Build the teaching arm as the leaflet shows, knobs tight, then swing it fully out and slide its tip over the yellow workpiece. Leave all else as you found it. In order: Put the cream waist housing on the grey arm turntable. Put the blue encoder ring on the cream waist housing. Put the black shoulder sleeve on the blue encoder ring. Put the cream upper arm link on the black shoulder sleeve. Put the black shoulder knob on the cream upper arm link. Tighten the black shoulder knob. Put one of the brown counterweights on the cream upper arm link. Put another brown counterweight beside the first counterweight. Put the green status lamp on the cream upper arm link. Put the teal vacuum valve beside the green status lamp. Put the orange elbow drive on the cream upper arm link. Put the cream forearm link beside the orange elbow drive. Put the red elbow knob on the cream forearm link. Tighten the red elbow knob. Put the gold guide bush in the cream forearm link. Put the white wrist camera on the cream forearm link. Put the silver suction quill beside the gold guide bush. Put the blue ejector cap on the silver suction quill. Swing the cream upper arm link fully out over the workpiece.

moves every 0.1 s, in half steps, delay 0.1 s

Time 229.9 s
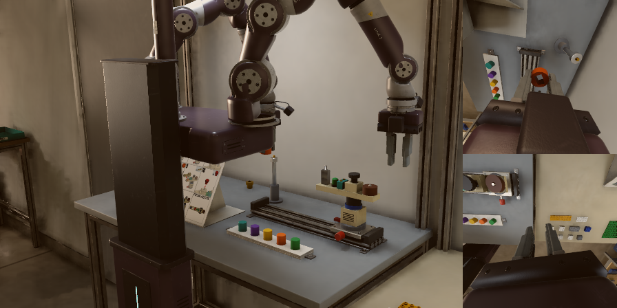C515 R593593559500600500585500447025e550481568 L520609669499600501574500567035e491489661

L563474413497526500500
L564472414497524500500
L564470417499524499500
L562472417499522499500
L562474417497520497500
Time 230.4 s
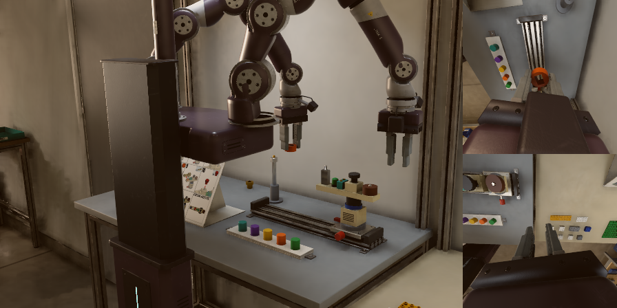C515 R593593559500600500585500447025e550481568 L539601646499600501588500548035e496489646

L564474417497520497500
L569476421499518499500
L560486427500514500500
L546500435499512499500
L529520455499510499500
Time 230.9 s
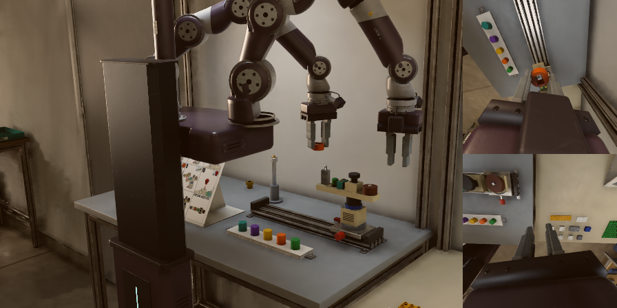C515 R593593559500600500585500447025e550481568 L556597625499600501594500533035e502495634

L513534473499506499500
L503534486
L499522493
L496510499
hold
